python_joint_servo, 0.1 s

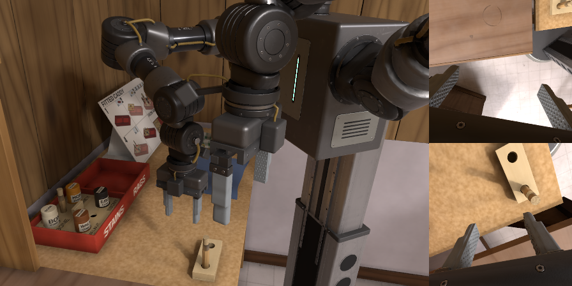R joints 93 -6 -111 111 -69 -5 -19, 365 10 173, 0 -1 -100, -71 71 0, 63. L joints 142 47 -121 138 -72 29 -58, 370 310 419, 0 0 -100, -81 -59 0, 110. Torso joints 914. Base. Camera 572 669 683, -36 -83 -42, -92 38 3
right.servo_j([1.615, -0.108, -1.943, 1.936, -1.208, -0.088, -0.336])
right.gripper.move(0.063)
left.servo_j([2.471, 0.829, -2.118, 2.408, -1.250, 0.499, -1.013])
left.gripper.move(0.110)
torso.move(0.914)
base.move(0.000, 0.000, 0.000)

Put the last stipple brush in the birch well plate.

right.servo_j([1.591, -0.231, -1.950, 1.910, -1.205, -0.104, -0.212])
left.servo_j([2.468, 0.825, -2.117, 2.408, -1.247, 0.497, -1.010])
